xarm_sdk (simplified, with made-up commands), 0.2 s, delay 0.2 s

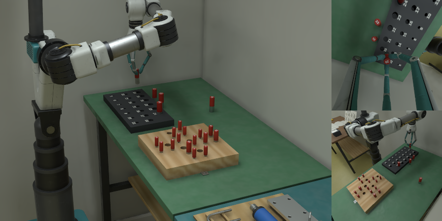R 449 142 1012, 1 1 -100, -99 15 -1, 14, tips 0 -12 198, 11 6 199, -14 8 199. Base. Camera -356 -1986 1819, 37 84 -40, 91 -41 0
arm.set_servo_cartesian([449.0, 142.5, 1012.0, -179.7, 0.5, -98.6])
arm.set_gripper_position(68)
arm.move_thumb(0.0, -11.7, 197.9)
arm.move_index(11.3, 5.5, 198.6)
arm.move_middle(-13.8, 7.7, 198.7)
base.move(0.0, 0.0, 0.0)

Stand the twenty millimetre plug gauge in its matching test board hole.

arm.set_servo_cartesian([439.4, 27.7, 1012.3, -180.3, 0.1, -105.9])
arm.set_gripper_position(0)
arm.move_thumb(0.0, 2.0, 193.0)
arm.move_index(-9.5, -5.4, 189.7)
arm.move_middle(7.1, -4.1, 189.8)
base.move(0.0, 0.2, 0.0)
